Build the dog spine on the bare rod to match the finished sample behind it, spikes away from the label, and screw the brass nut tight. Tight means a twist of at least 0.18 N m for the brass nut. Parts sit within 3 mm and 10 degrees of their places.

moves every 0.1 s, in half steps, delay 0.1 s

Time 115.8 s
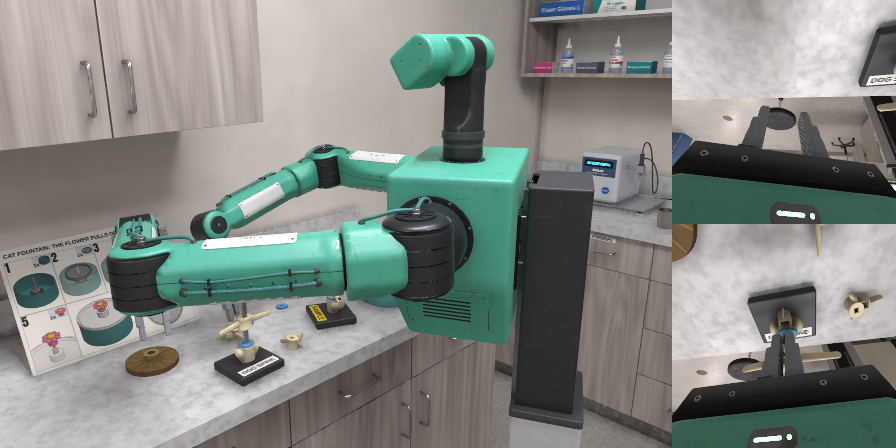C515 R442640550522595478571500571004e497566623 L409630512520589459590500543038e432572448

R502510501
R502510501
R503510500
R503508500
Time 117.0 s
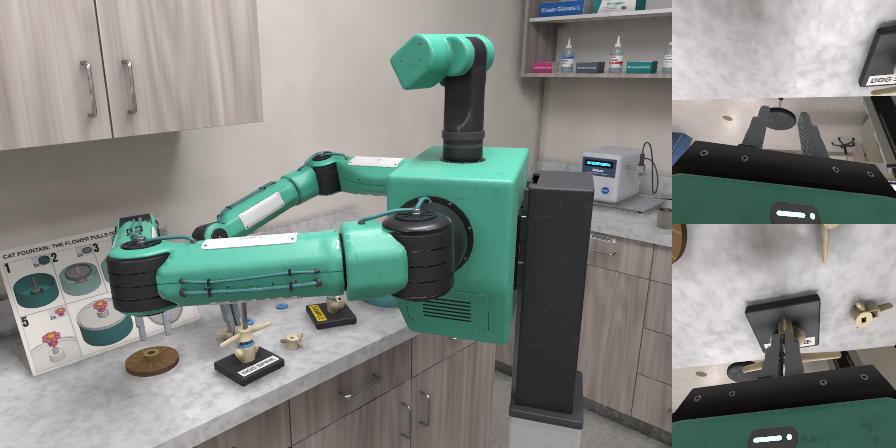C515 R442647550522595478571500571004e496570623 L409630512520589459590500543038e432572448

hold
R503502500
hold
R503502500
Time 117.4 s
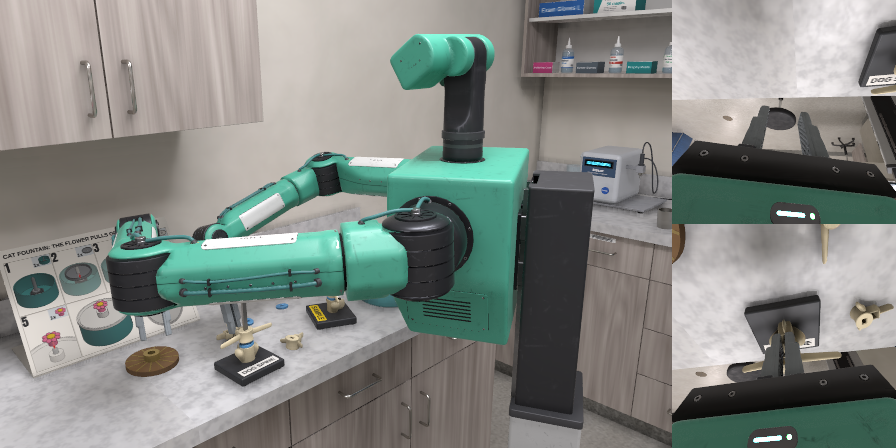C515 R442647550522595478571500571004e496570623 L409630512520589459590500543038e432572448

hold
hold
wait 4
R503500500
hold
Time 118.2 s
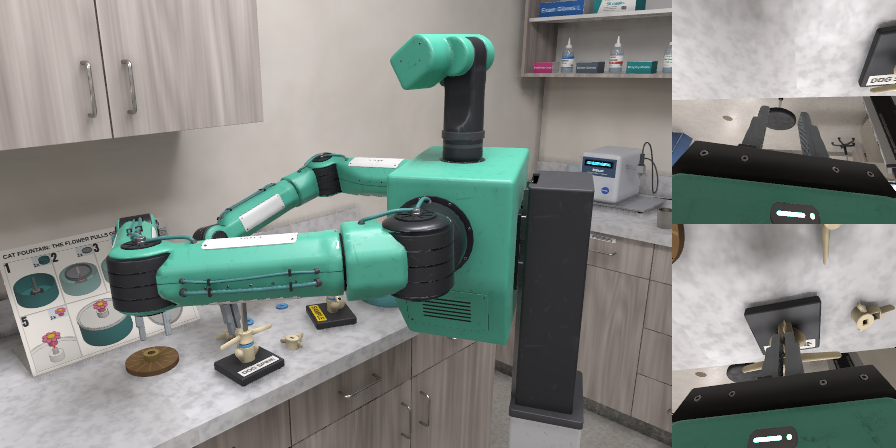C515 R442648550521595478571500571004e496570623 L409630512520589459590500543038e432572448

R503500500
R503500500
hold
R504500501
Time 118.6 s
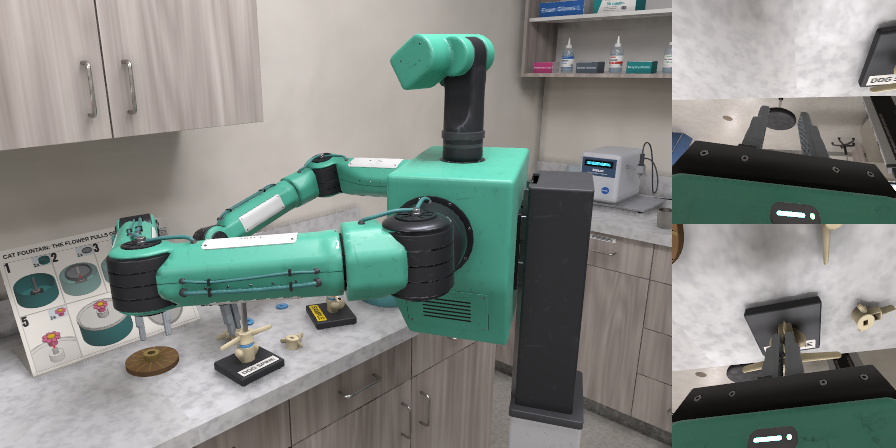C515 R442648550521595478571500571004e496571622 L409630512520589459590500543038e432572448

R504500501
R503502502
hold
R502500501
R503498500
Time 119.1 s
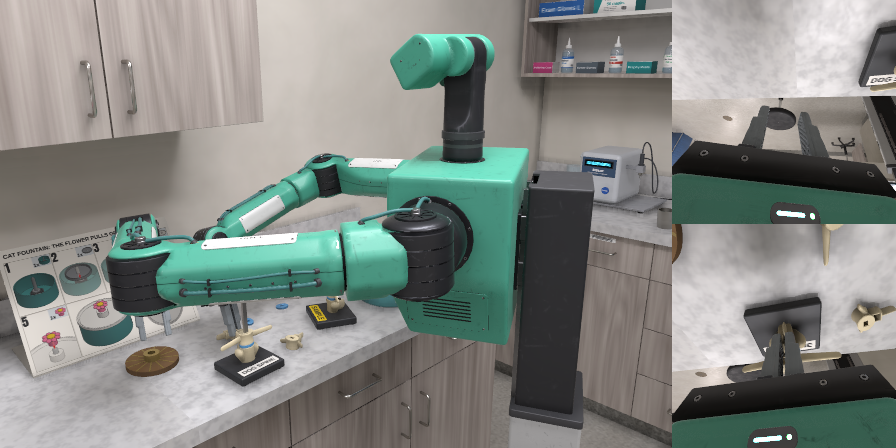C515 R442648550522595478571500571004e496571623 L409630512520589459590500543038e432572448

hold
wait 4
R502498501500500500518
hold
hold
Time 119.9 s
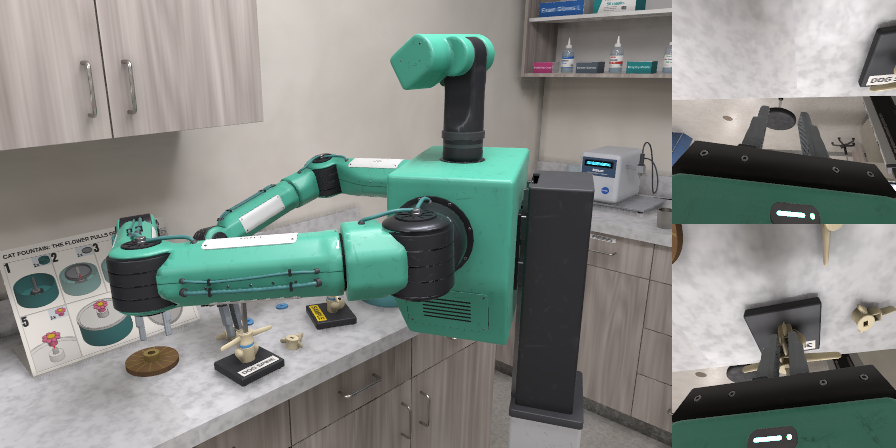C515 R442648550522595478571500571022e496571623 L409630512520589459590500543038e432572448

hold
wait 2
R492492511
R476488525500500500504
R468488546498502499500
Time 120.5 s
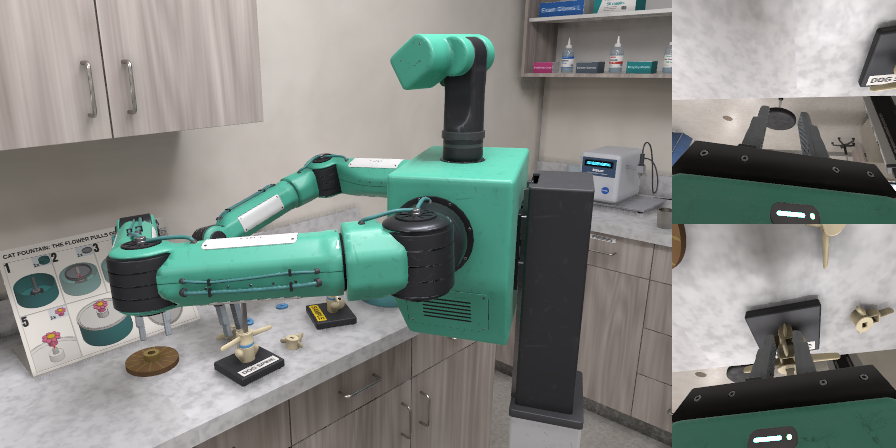C515 R440647552522595478571500571025e496571623 L409630512520589459590500543038e432572448

R467494560494504495509
R476498575490506493500
R488500579488508489508e516518519
R498502579487510488500
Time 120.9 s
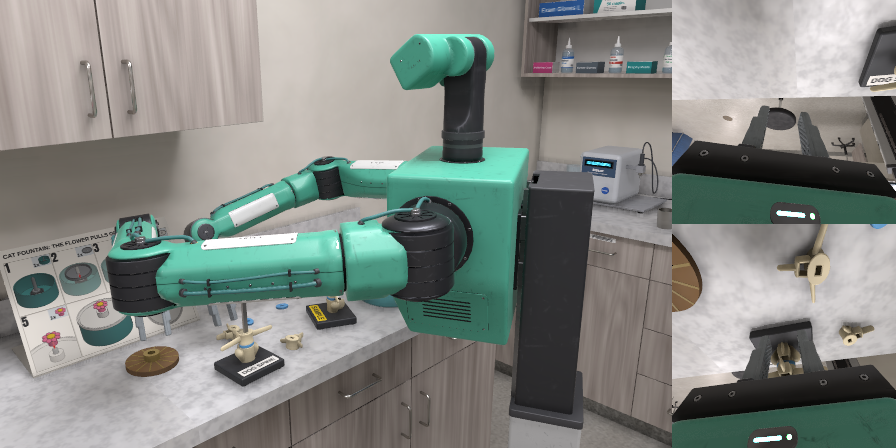C515 R434647566526592471574500568042e499574626 L409630512520589459590500543038e432572448

R506504578484512488500
R511508578486510489500e522522524
R511512581490508490500
R514518578492506491500
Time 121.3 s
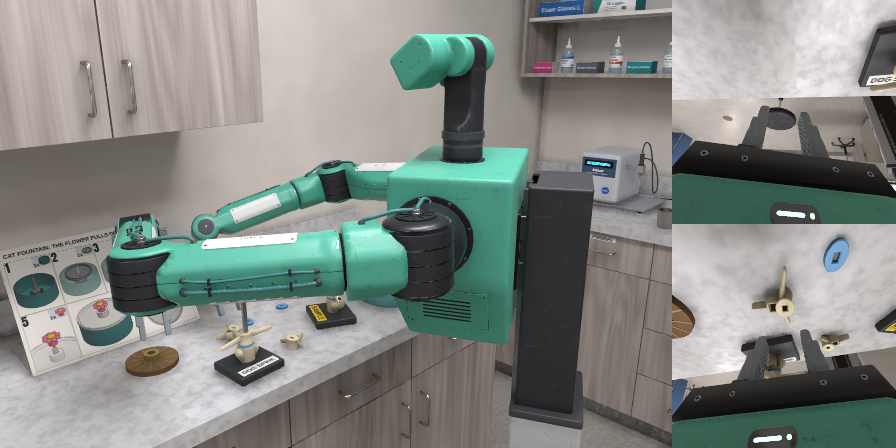C515 R435649583531586460578501562042e505578632 L409630512520589459590500543038e432572448

R516522575492506494500
R518522569494504495500e516518512
R520520560495504496500
R517514543497504498500
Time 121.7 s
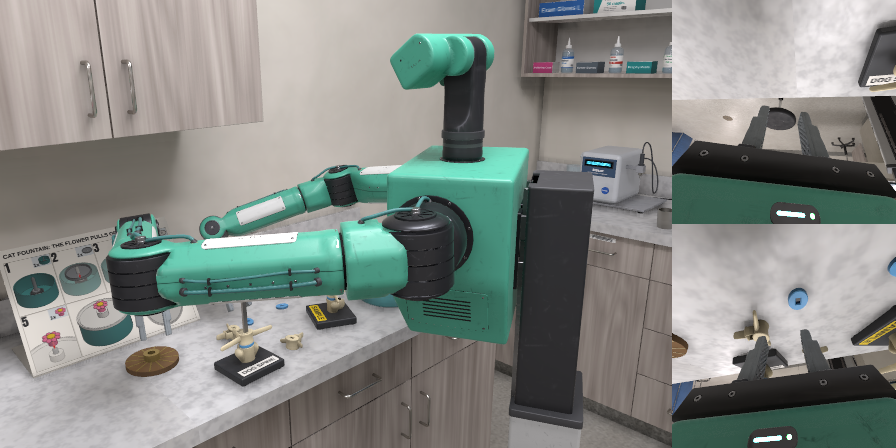C515 R438654598533583455581501559042e509582636 L409630513520589459590500543038e432572448

R514510528497502498500
R509504514
hold
hold
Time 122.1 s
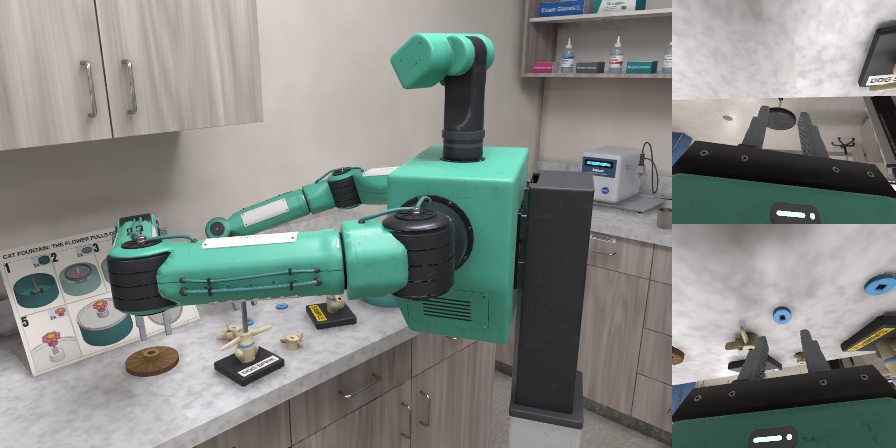C515 R440655602533582453581501558042e511583638 L409630512520589459590500543038e432572448

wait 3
R502498497
R501498496
hold
hold
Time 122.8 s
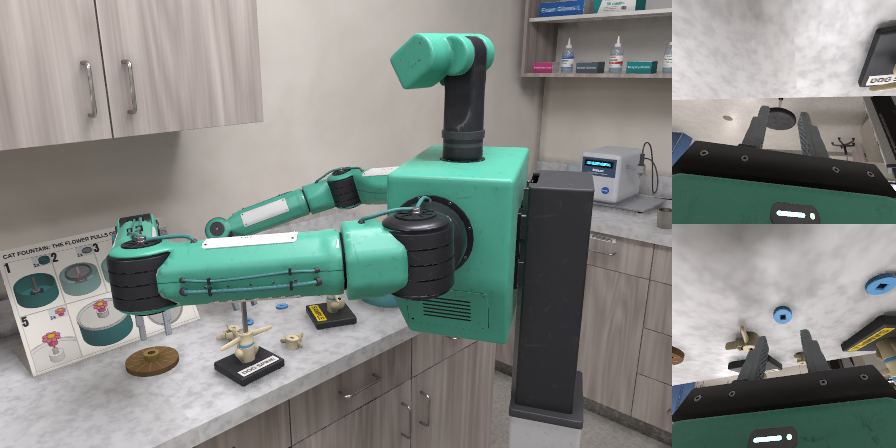C515 R440655602533582453581500559042e511583638 L409630512520589459590500543038e432572448

hold
R504500498500500500503
R505504496500502500500
R505508496500504500496
R507508498
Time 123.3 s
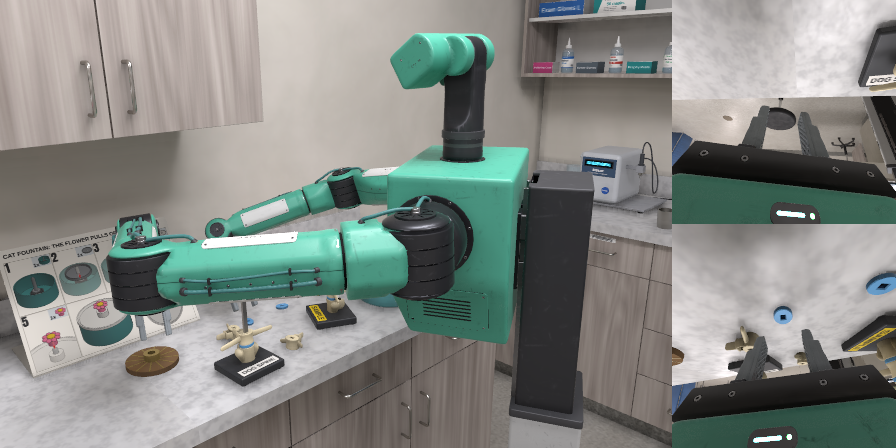C515 R440656601533582453582500558043e511584638 L409630512520589459590500543038e432572448

R507508498500504500500
R506508495
R506510495500504500500
R506510495
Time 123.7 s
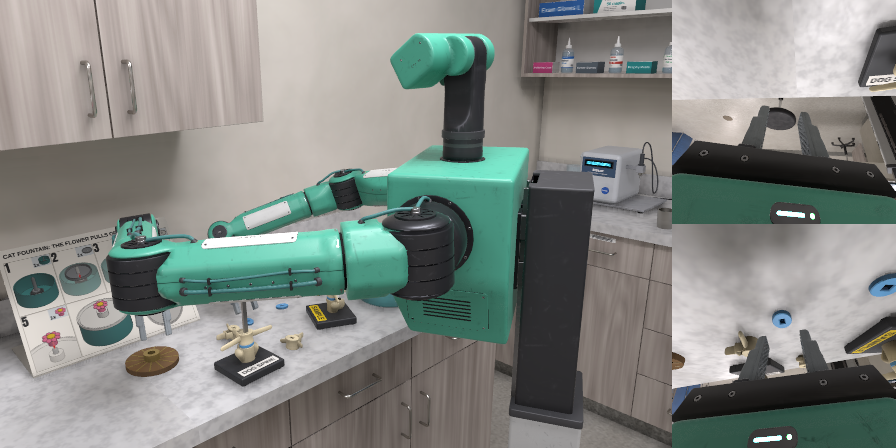C515 R441658601532582452583500556040e512585639 L409630512520589459590500543038e432572448

R506510495500502500500
R505508494500502500500
R505508494
R505508496502502501500
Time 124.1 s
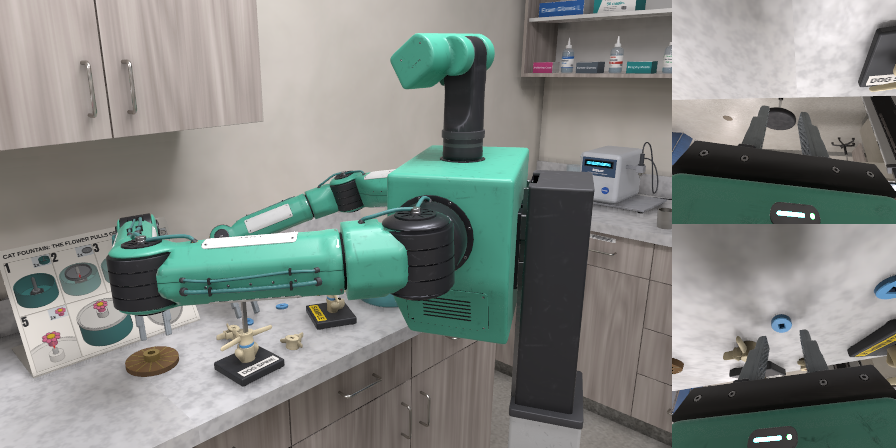C515 R442661600531582451584500554040e513587639 L409630512520589459590500543038e432572448

R504510498e494502495
R504510498500502500500
R502508497
R503506500
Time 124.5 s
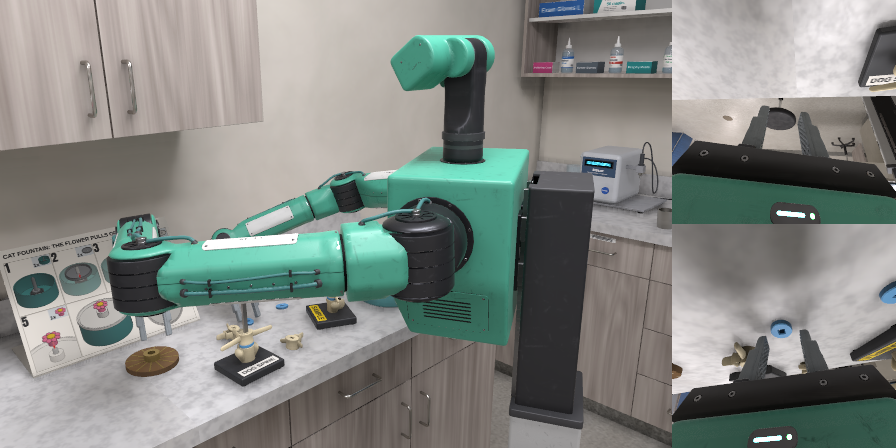C515 R442663600531582451585500553040e513587639 L409630512520589459590500543038e432572448

R503504500
R501502498
R501502498
R503502500
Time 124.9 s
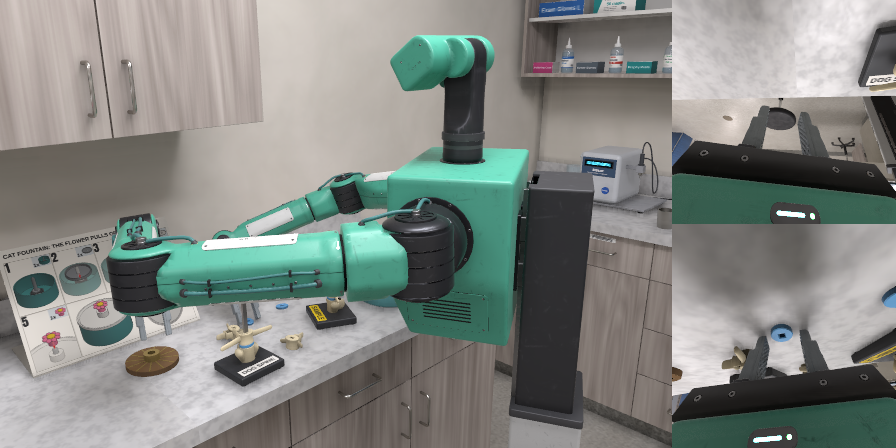C515 R442664600530582451585500553040e512588638 L409630512520589459590500543038e432572448

R503502500
hold
hold
R501502498
hold
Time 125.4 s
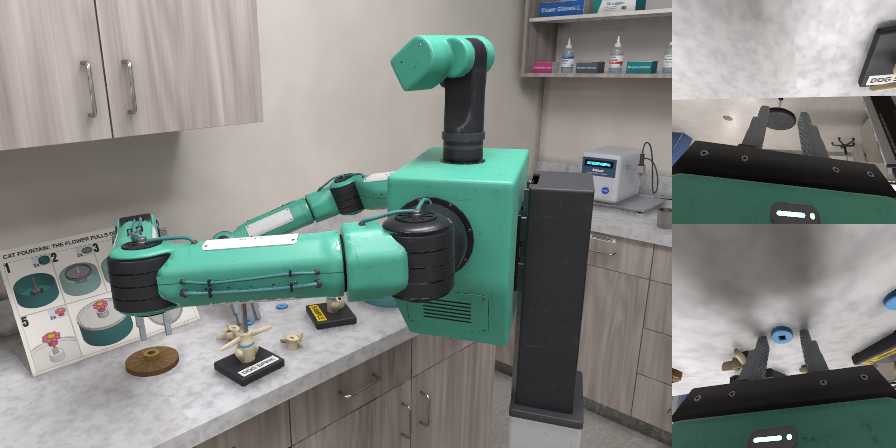C515 R442665600531582451585500553040e512588638 L409630512520589459590500543038e432572448

R503498500
hold
hold
R501498498
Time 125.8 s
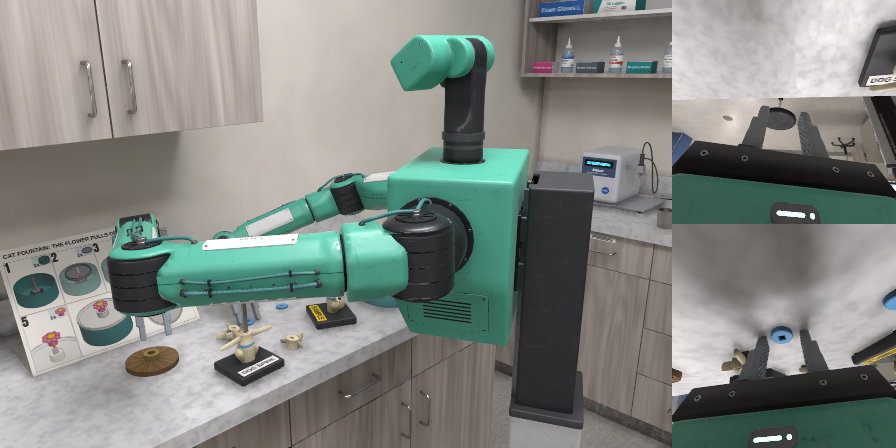C515 R442665600531582451585500553040e512588638 L409630512520589459590500543038e432572448

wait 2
R501498498500500500493
hold
R503498500500500500493
hold
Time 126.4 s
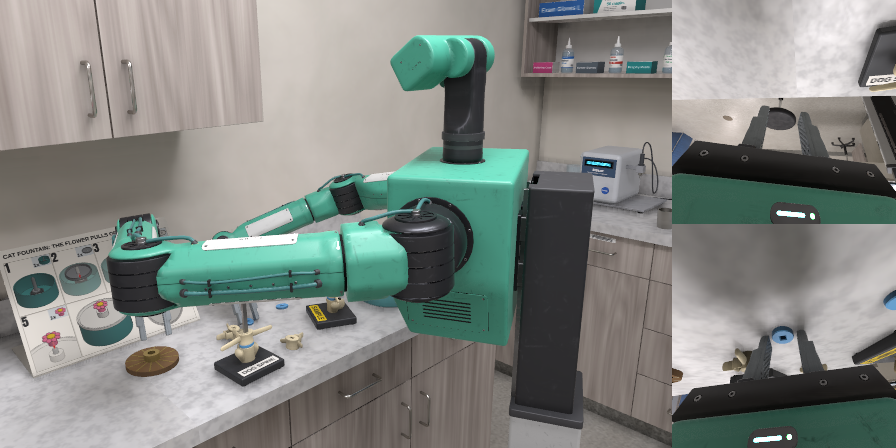C515 R442665600531582451585500553028e512588638 L409630512520589459590500543038e432572448

R504498498500500500493
hold
hold
hold
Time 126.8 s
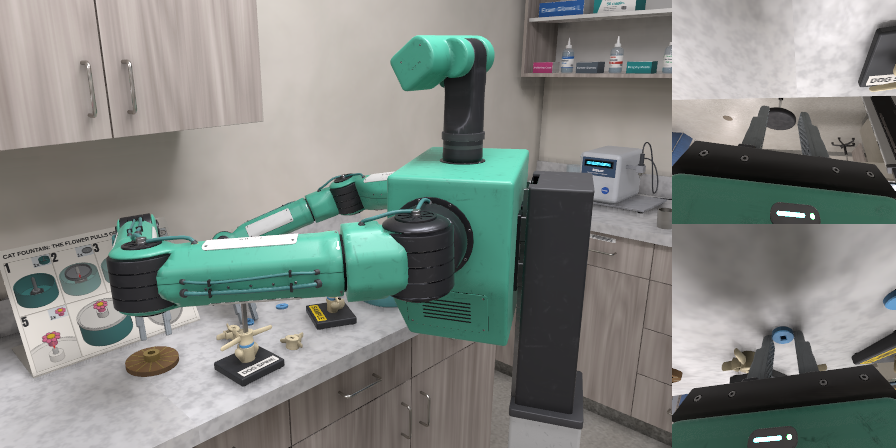C515 R442665600531582451585500553026e512588638 L409630512520589459590500543038e432572448

R501498498502500501493
hold
R503498500500500500500
hold
hold
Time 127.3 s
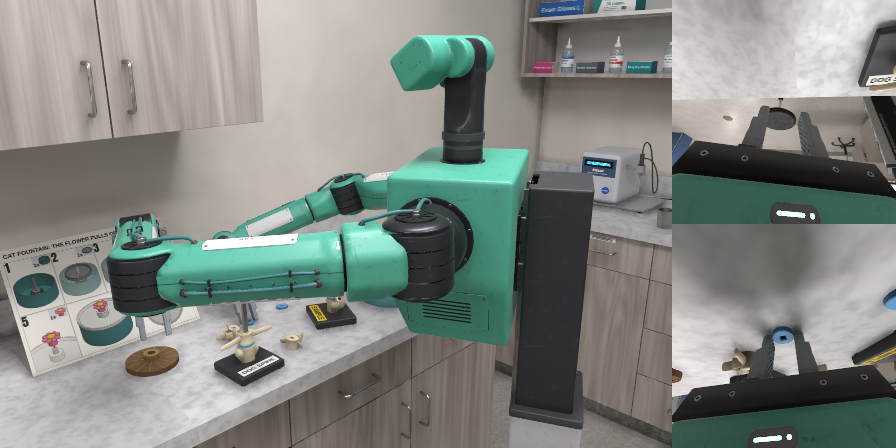C515 R442665600531582451585500553026e512588638 L409630512520589459590500543038e432572448

R502476497e494486495
R502450497
R502424491500508500500
R505414484500518500500e519460524
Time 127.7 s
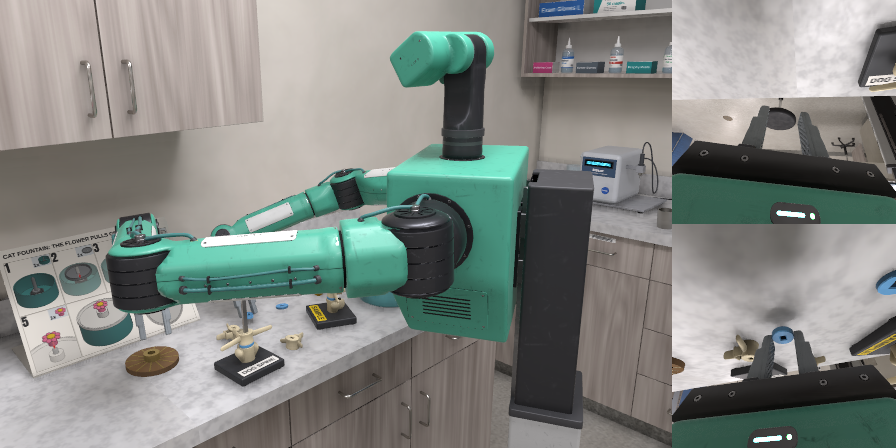C515 R442656599530582451586500551026e514583641 L409630512520589459590500543038e432571448

R505414474500528500500
R504424465500534500500
R505436461498538499500
R505444461497538500500e526472522
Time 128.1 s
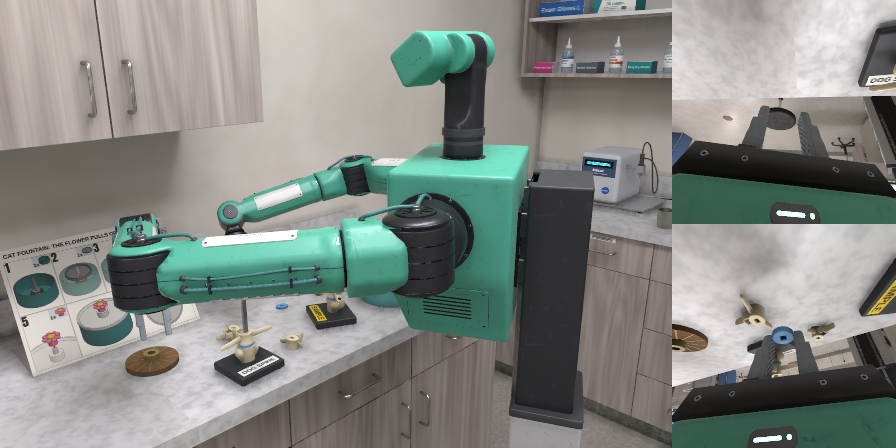C515 R443640592517582446595500530026e521575647 L409630512520589459590500543038e432571448

R505448461499538502500
R506446462500538500500
R508444463500538500500
R509442462500536500500
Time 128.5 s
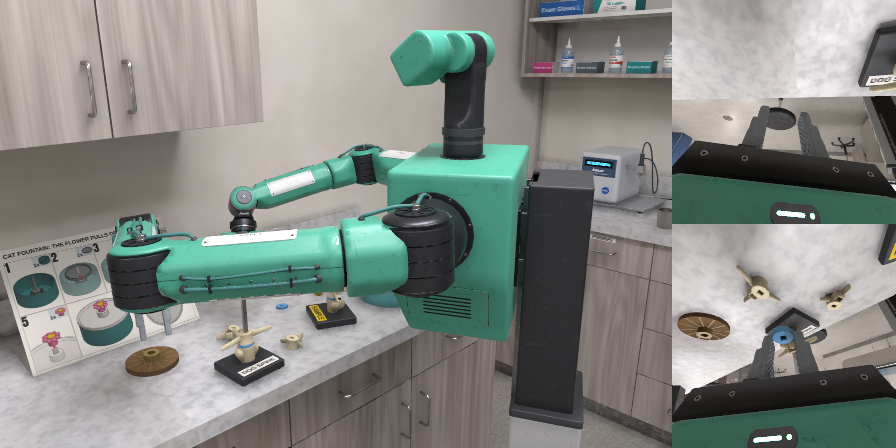C515 R443629584501582443600500502026e527568652 L409630512520589459590500543038e432571448

R511440456500536500500e519462512 Le500504507
R513436452498538499500
R513438450498538499500
R514442448500536500500
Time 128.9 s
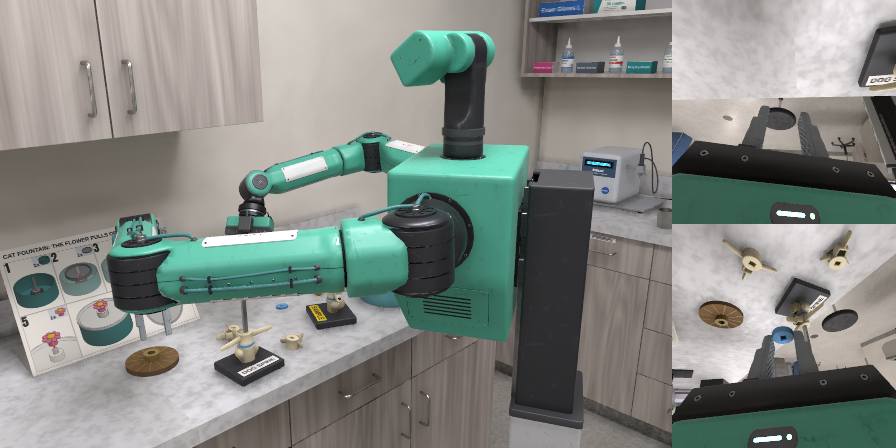C515 R445617575486582444597500475026e532560654 L409630512520589459590500543038e432571448

R514448448500536500500e504446495
R516454449500538500500
R519458449500538500500
R521460446500538500500
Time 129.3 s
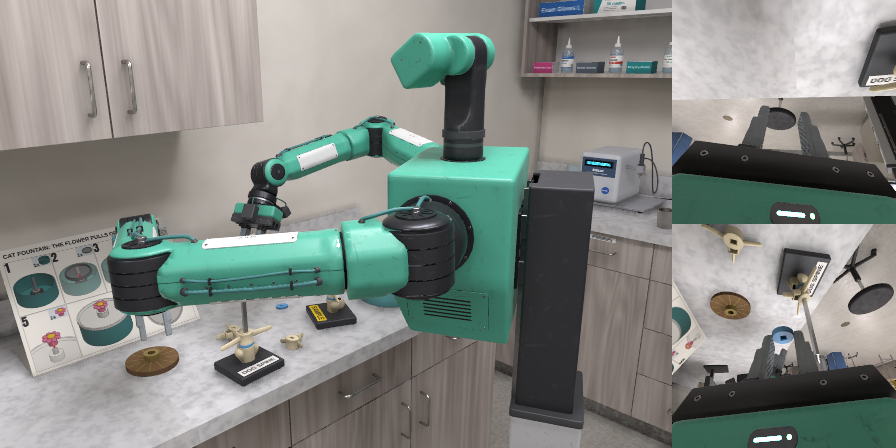C515 R448607564471582451587500450026e533548653 L409630512520589459590500543038e432572448

R528462436500538500500
R528466426500534500500
R506480422500524500500
R483496427498514499500
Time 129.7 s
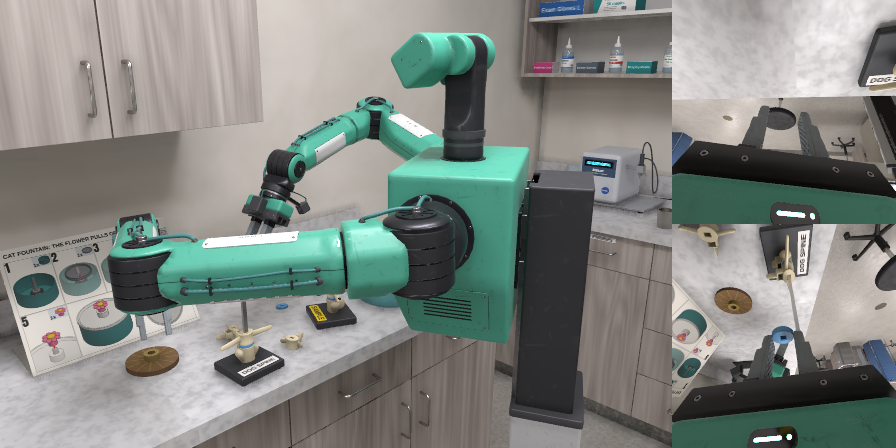C515 R452601550460582459573501431026e527535646 L409630512520589459590500543038e432572448

R475508443e444490458
R482510464
R492504484
R501500496
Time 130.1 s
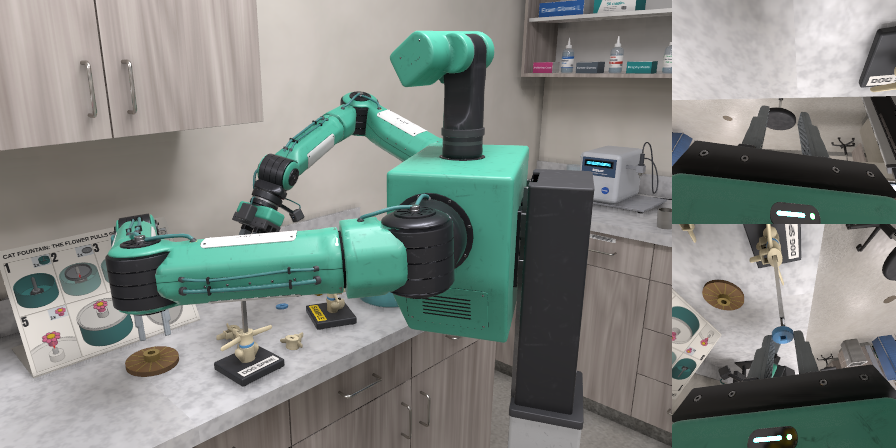C515 R447603541460582459571500430026e519533639 L409630512520589459590500543038e432571448

hold
hold
hold
hold
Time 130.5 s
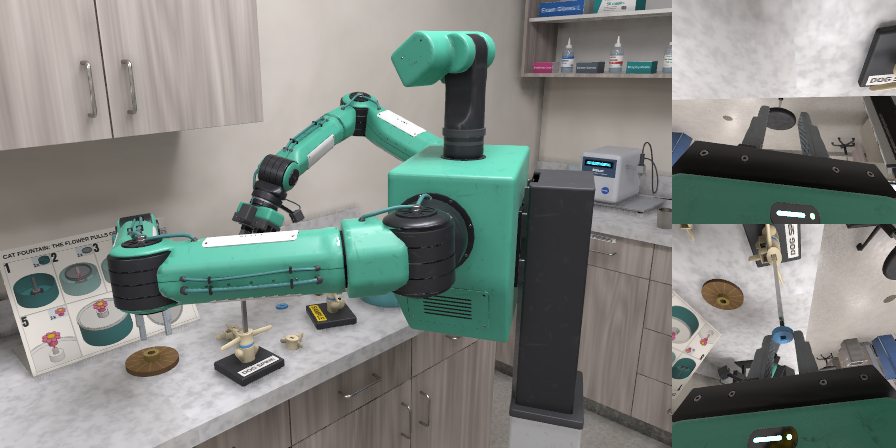C515 R448603541460582459571500430026e519533639 L409630512520589459590500543038e432571448

R503500500
R504500498
R504502498
R504502498
R503504500
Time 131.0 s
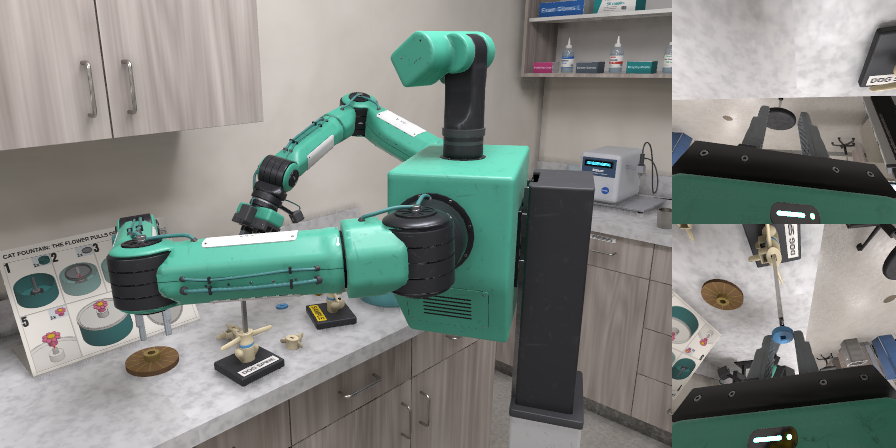C515 R448603541460582459571500430026e519534639 L409630512520589459590500543038e432571448

hold
R503502500
hold
R504502498
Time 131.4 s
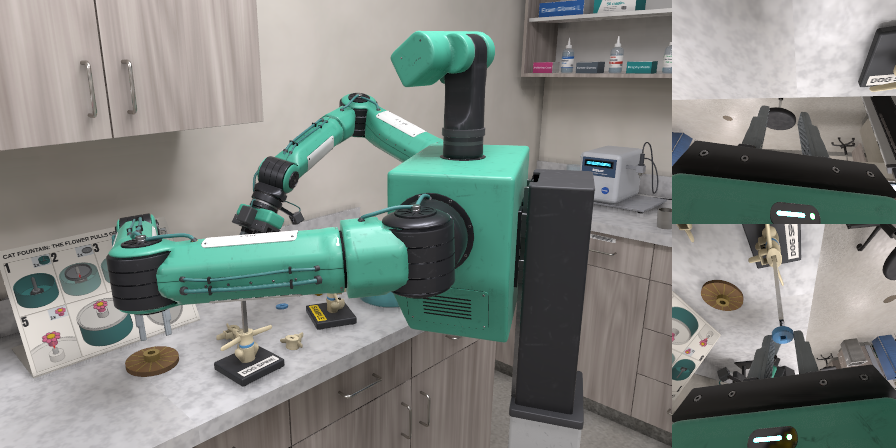C515 R448604541460582459571500430026e519534640 L409630512520589459590500543038e432571448

hold
R501502498
R501502498
R503504500
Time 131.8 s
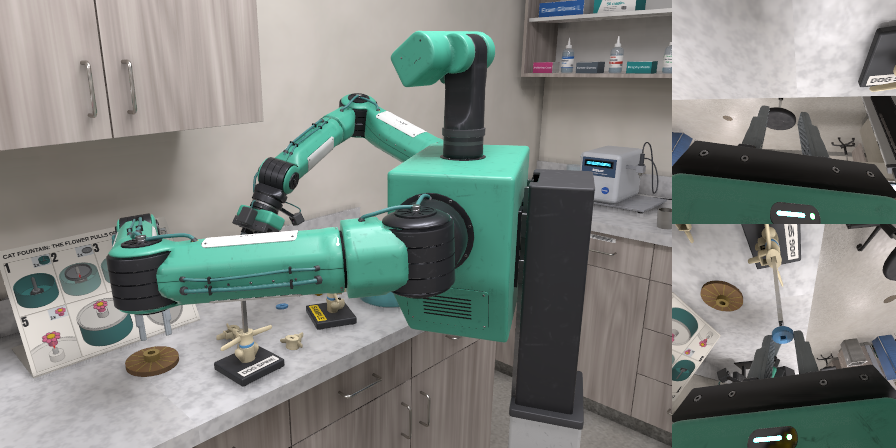C515 R448604541460582459571500430026e518534639 L409630512520589459590500543038e432571448

hold
R503502500
R503504500
R503504500
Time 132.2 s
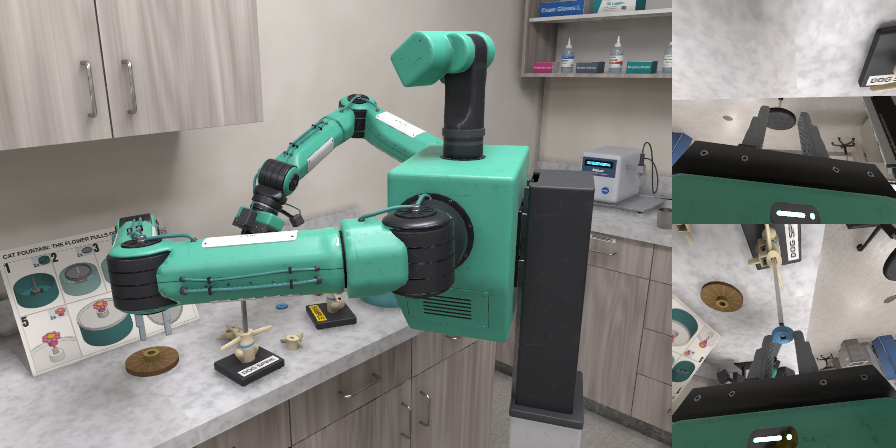C515 R448605541460582459571500430026e518535639 L409630512520589459590500543038e432571448

R503504500
hold
hold
hold
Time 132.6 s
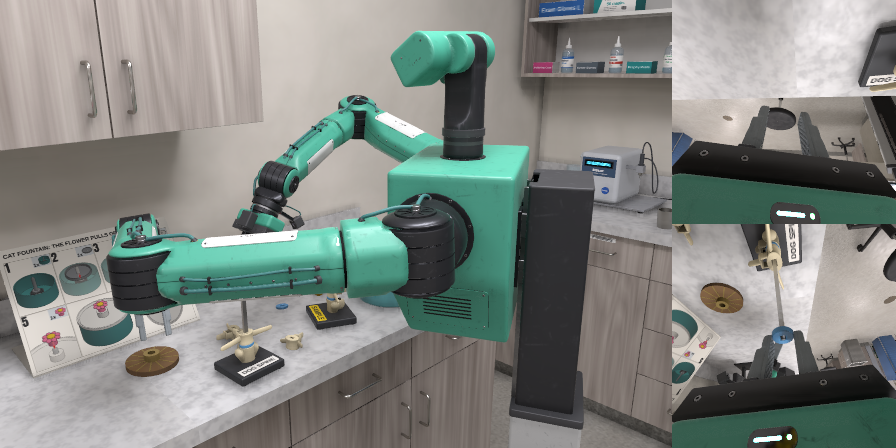C515 R448606541460582459571500430026e518535640 L409630512520589459590500543038e432571448

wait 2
R501502498
hold
R504504498
R504502498
R503502500
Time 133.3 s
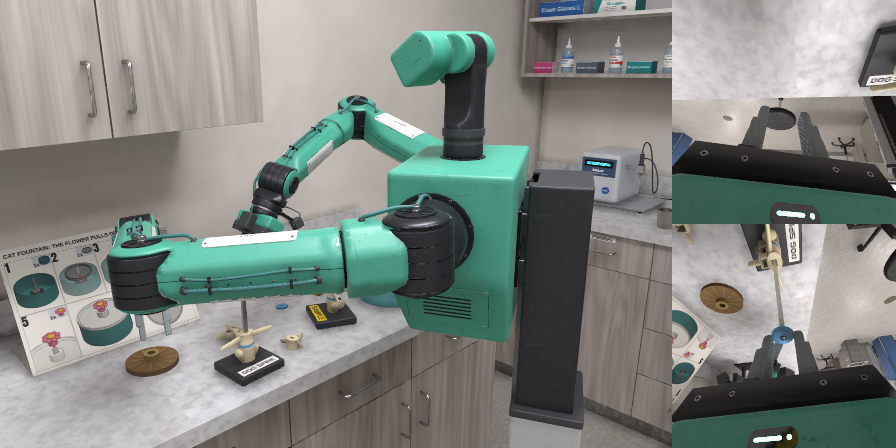C515 R448607541460582459571500430026e518536639 L409630512520589459590500543038e432571448

R503502500
hold
R503500500
R501500498
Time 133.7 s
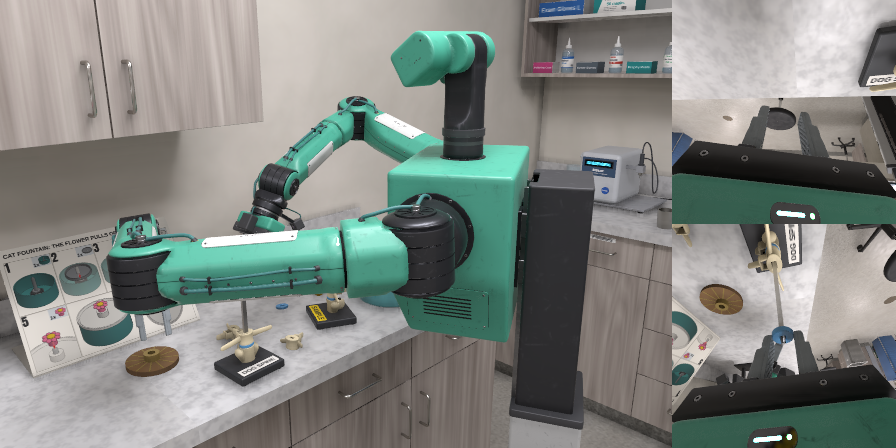C515 R448608541460582459571500430026e518536639 L409630512520589459590500543038e432571448

R501502498
hold
R503500500
R503500500
R503502500
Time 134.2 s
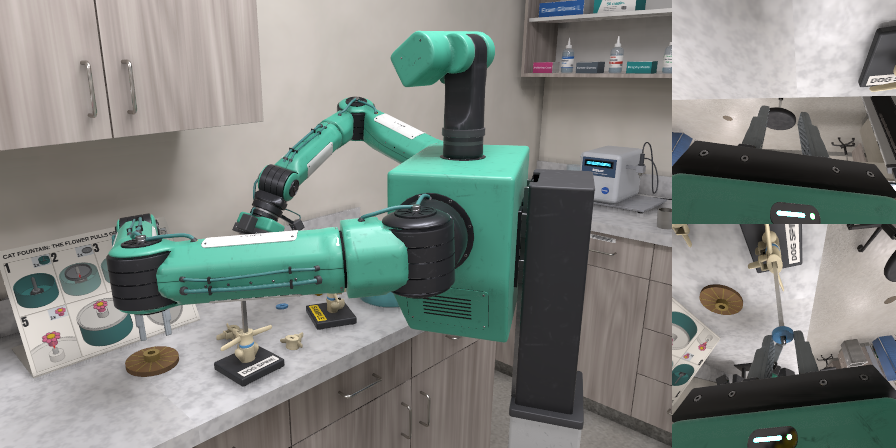C515 R447608541460582459571500430026e517537639 L409630512520589459590500543038e432571448

hold
R504502498
hold
R503502500
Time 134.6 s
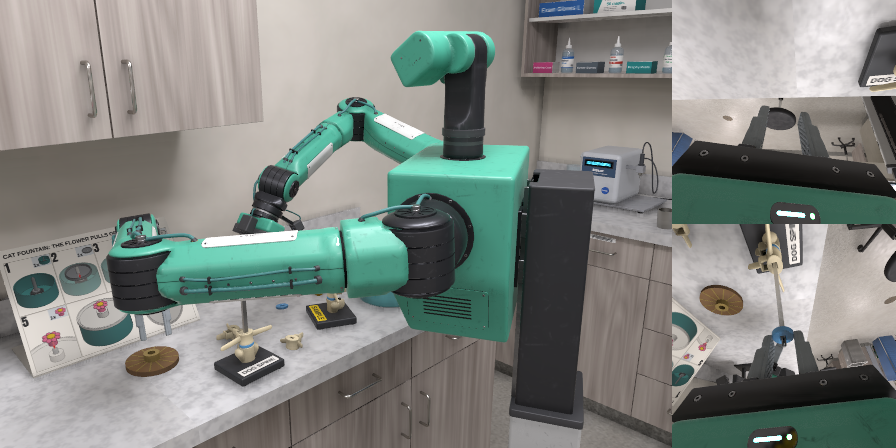C515 R448609541460582459571500430026e517537639 L409630512520589459590500543038e432571448

R503502500
R503504500
R503504500
R503504500
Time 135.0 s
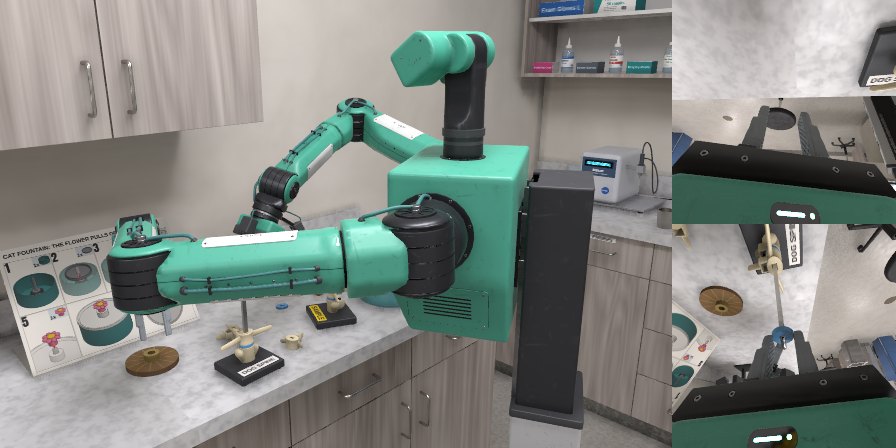C515 R448610541460582459571500430026e517538640 L409630512520589459590500543038e432571448

R503504500
R503504500
hold
hold
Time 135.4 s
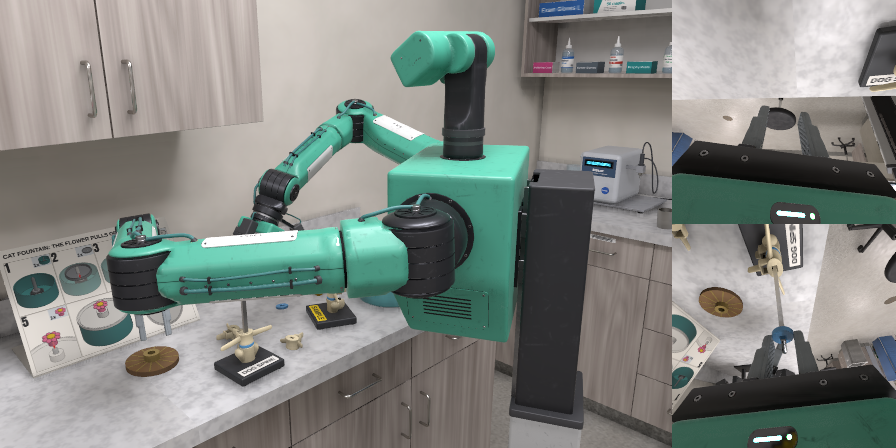C515 R448611541460582459571500430026e517538640 L409630512520589459590500543038e432571448

hold
R503502500
R503506500
R503510500
R503510500
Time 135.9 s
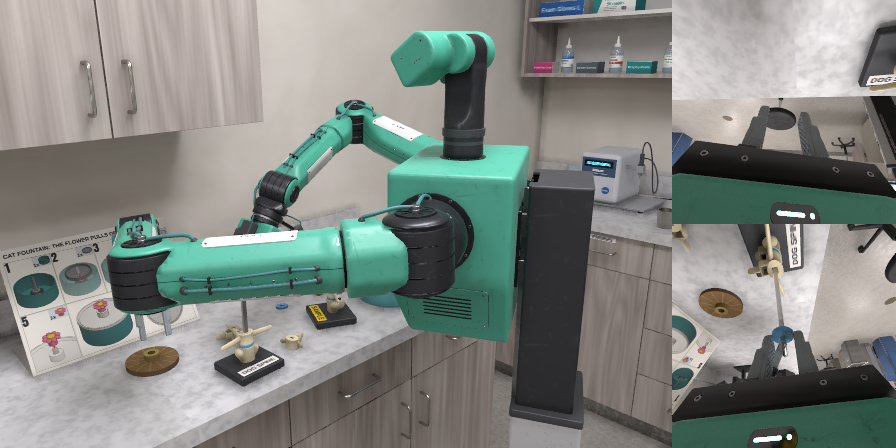C515 R448612541460582459571500430026e516539640 L409630512520589459590500543038e432571448

R504510498
R504510498
R503512500
R503512500
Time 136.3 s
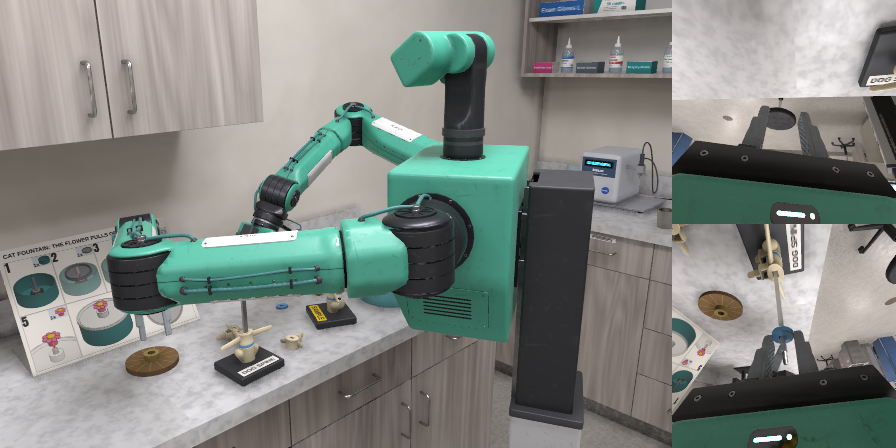C515 R448615541460582459571500430026e516540639 L409630512520589459590500543038e432571448

R503510500
R503510500
R503510500
R503510500
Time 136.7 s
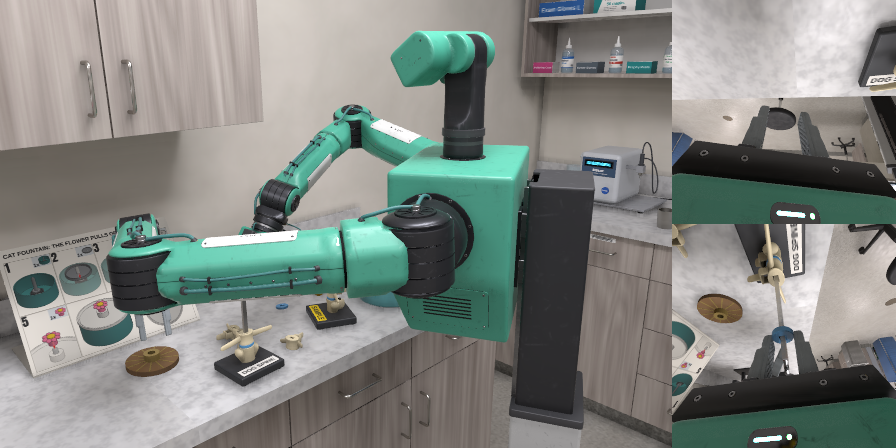C515 R448617541460582459571500430026e515542640 L409630512520589459590500543038e432571448

R503510500
R503510500
R503510500
R503510500
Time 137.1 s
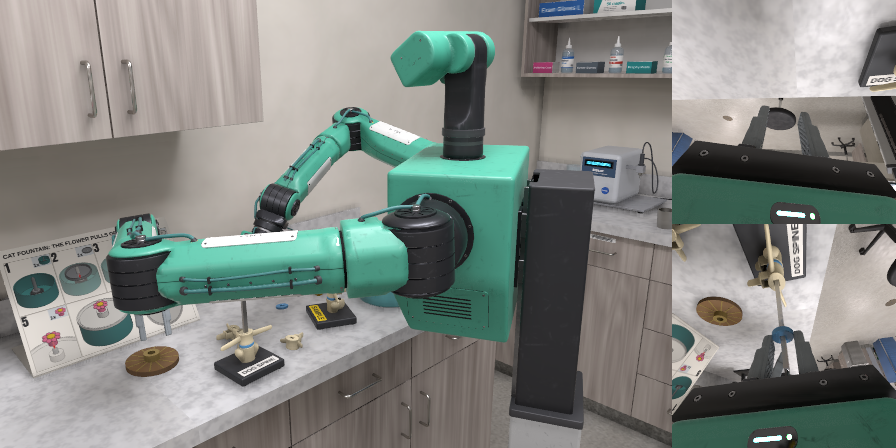C515 R448620541460582459571500430026e515544640 L409630512520589459590500543038e432571448

R503510500
R503510500
R503510500
R504512498
